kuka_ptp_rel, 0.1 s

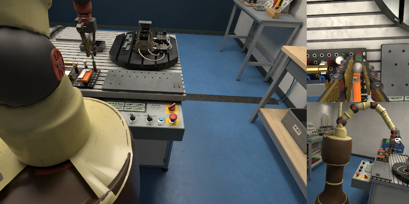R joints 3 38 22 78 2 41 9, 703 -25 1036, 2 2 -100, -23 -97 -2, 19. Torso joints 415. Base. Camera -250 -154 1505, 72 -18 -67, -21 -98 4

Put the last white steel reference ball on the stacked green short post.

GRIP(0.4)
